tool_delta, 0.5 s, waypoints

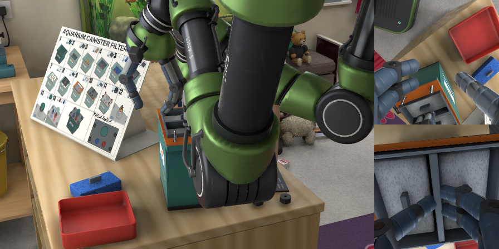R -1 485 1137, 1 100 -6, 16 -6 -99, 2, tips 0 -8 145, 12 11 147, -12 11 146. L -70 376 956, -1 100 0, -93 -1 36, 40, tips 0 30 146, 12 -28 146, -12 -28 147. Base. Camera 672, -1 40 92, 100 2 0

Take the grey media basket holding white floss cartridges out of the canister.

R502501498500500500498t500520488i500482492m500482492 L500501500500500500501t500500500i500499500m500499500 B500500500
